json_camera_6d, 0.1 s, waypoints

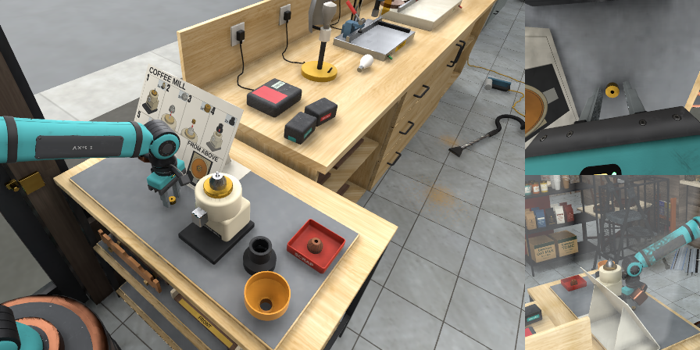R -277 71 1037, -4 73 68, -48 59 -65, 38. Camera 807, 4 -73 -69
{"arm": {"position": [-0.277, 0.071, 1.037], "rotation": [0.878, 0.354, -0.322, -0.477, 0.588, -0.654], "gripper": 0.038}}

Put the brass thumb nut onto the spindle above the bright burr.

{"arm": {"position": [-0.277, 0.073, 1.039], "rotation": [0.876, 0.354, -0.327, -0.480, 0.586, -0.653], "gripper": 0.038}}
